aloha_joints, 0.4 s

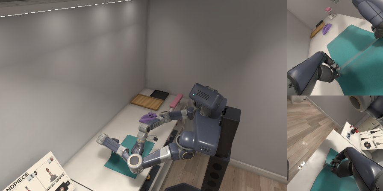R joints -4 64 -71 78 69 -66 -16, 396 193 63, 0 0 -100, 0 100 0, 1, tips 14 37 125, 25 52 126, 6 54 126, -10 42 57, -21 41 51. L joints 32 76 -76 44 107 -83 -82, 595 193 62, 0 0 -100, 1 100 0, 0, tips 15 -35 125, 25 -49 125, 6 -52 126, -10 -42 56, -22 -42 51. Torso joints 521. Base. Camera -35 1060 1179, 37 -78 -51, -90 -44 2
[0.556, 1.335, -1.331, 0.771, 1.874, -1.456, -1.431, 0.00, 0.015, -0.035, 0.125, 0.025, -0.049, 0.125, 0.006, -0.052, 0.126, -0.010, -0.042, 0.056, -0.022, -0.042, 0.051, -0.077, 1.114, -1.236, 1.361, 1.212, -1.144, -0.284, 0.01, 0.014, 0.037, 0.125, 0.025, 0.052, 0.126, 0.006, 0.054, 0.126, -0.010, 0.042, 0.057, -0.021, 0.041, 0.051, 0.521, 0.000, 0.000, 0.000]

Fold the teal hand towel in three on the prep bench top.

[0.531, 1.382, -1.300, 0.827, 1.871, -1.473, -1.330, 0.00, 0.017, -0.051, 0.120, 0.022, -0.043, 0.123, 0.006, -0.046, 0.122, -0.010, -0.043, 0.056, -0.021, -0.042, 0.051, -0.009, 1.154, -1.192, 1.453, 1.254, -1.234, -0.265, 0.00, 0.016, 0.052, 0.120, 0.022, 0.044, 0.123, 0.006, 0.048, 0.123, -0.011, 0.042, 0.056, -0.021, 0.042, 0.051, 0.521, 0.000, 0.000, 0.000]
